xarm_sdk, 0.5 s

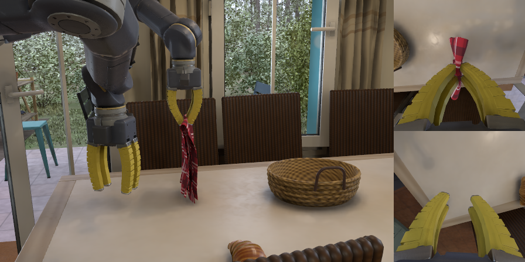R 420 -130 921, 0 0 -100, 90 -43 0, 46. L 597 143 999, 0 0 -100, -100 -4 0, 2. Camera 503 -939 1225, 11 97 -22, 99 -12 -2
right.set_servo_cartesian([419.8, -130.4, 921.0, 179.9, -0.1, 64.8])
right.set_gripper_position(351)
left.set_servo_cartesian([597.0, 143.2, 998.9, 179.8, 0.1, -87.6])
left.set_gripper_position(13)

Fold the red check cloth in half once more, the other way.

right.set_gripper_position(343)
left.set_servo_cartesian([627.0, 143.3, 1019.1, 179.9, 0.2, -87.6])
left.set_gripper_position(8)
